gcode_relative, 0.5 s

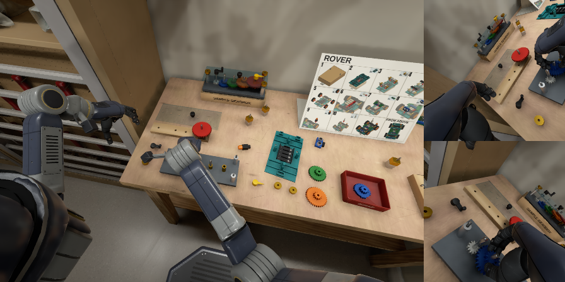R 435 180 57, 0 0 -100, 96 27 0, 17, tips 16 31 124, 24 64 125, 6 63 125, -10 43 56, -22 42 50. L 439 387 163, 0 0 -100, -90 43 0, 90, tips 15 6 124, 24 -99 125, 7 -99 125, -10 -40 66, -21 -39 59. Base. Head 12 55. Camera 103 18 684, 56 12 -82, 21 -98 0

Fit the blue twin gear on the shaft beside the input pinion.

T1 G91 G1 X0.5 Y-0.2 Z-3.8 A0.0 B0.0 C0.0 S2.5
T2 G91 G1 X0.0 Y0.0 Z0.0 A0.0 B0.0 C0.0 S90.0
